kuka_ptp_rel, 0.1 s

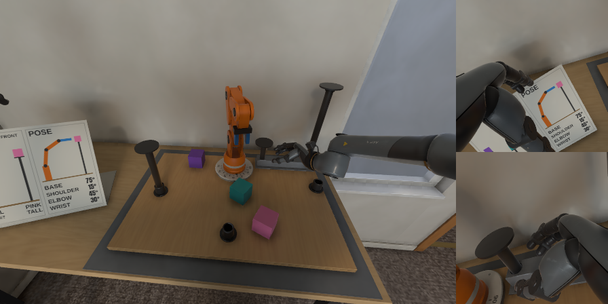R joints 90 62 -115 71 -127 -13 -51, 736 -190 74, 30 81 -50, 94 -34 0, 52, tips 17 13 123, 27 81 125, 6 81 125, -13 41 67. L joints 0 101 31 90 97 -83 24, 505 543 364, 4 -17 -99, -96 -26 0, 96, tips 17 13 122, 29 -106 123, 6 -107 125, -13 -40 67. Torso joints 576. Base. Head 1 36. Camera 137 1 529, 81 1 -59, 1 -100 0

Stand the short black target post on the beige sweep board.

R: PTP_REL {A1 0.13, A2 -1.81, A3 -0.13, A4 -1.64, A5 -0.01, A6 0.17, A7 0.86}
R: GRIP(51.0)
L: PTP_REL {A1 -0.01, A2 -0.13, A3 0.21, A4 0.14, A5 -0.14, A6 -0.16, A7 0.09}
